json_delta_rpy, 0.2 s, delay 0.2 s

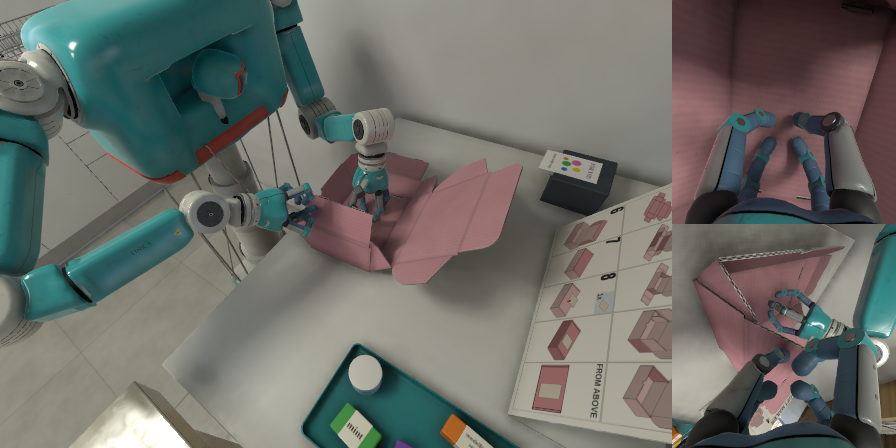R 373 -47 131, 36 79 -50, 39 36 85, 5, tips 0 0 123, 19 0 91, 0 19 91, -19 0 91. L 425 83 20, 8 -25 -96, -50 -85 18, 30, tips 0 21 123, 21 0 123, 0 -22 124, -22 0 123. Base. Camera 720 -349 605, -45 47 -76, 80 59 -11

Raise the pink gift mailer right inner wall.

{"right": {"position": {"x": -0.2, "y": 9.0, "z": -3.3}, "grip": 0.05}, "left": {"position": {"x": 0.0, "y": 0.0, "z": 1.2}, "grip": 0.34}}
